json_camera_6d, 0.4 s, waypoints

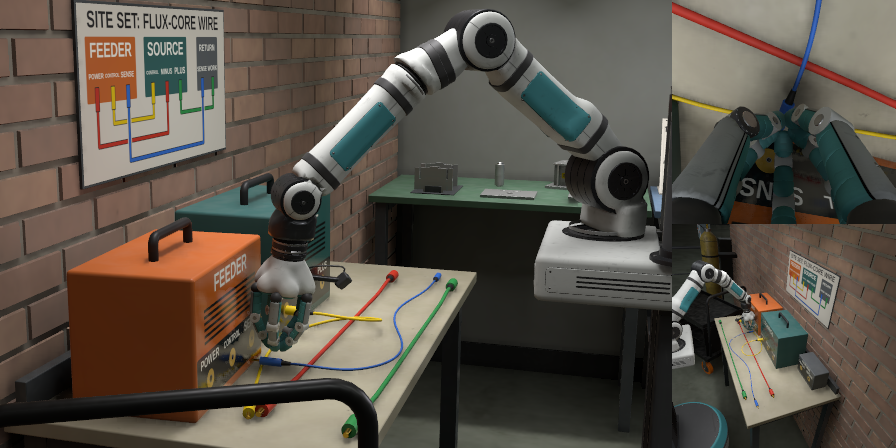R -100 198 1604, -13 97 22, -74 5 -67, 6, tips 0 -10 147, 12 -3 147, 7 10 147, -7 9 147, -12 -4 148. Base. Camera 1359, 1 -98 -20
{"arm": {"position": [-0.100, 0.198, 1.604], "rotation": [0.654, 0.256, -0.712, -0.744, 0.050, -0.666], "gripper": 0.006, "thumb": [0.000, -0.010, 0.147], "index": [0.012, -0.003, 0.147], "middle": [0.007, 0.010, 0.147], "ring": [-0.007, 0.009, 0.147], "little": [-0.012, -0.004, 0.148]}, "base": [0.000, 0.000, 0.000]}

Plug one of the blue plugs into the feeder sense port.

{"arm": {"position": [-0.097, 0.198, 1.604], "rotation": [0.653, 0.258, -0.712, -0.745, 0.047, -0.666], "gripper": 0.009, "thumb": [0.000, -0.014, 0.147], "index": [0.013, -0.004, 0.146], "middle": [0.008, 0.011, 0.146], "ring": [-0.008, 0.011, 0.147], "little": [-0.013, -0.005, 0.147]}, "base": [0.000, 0.000, 0.000]}
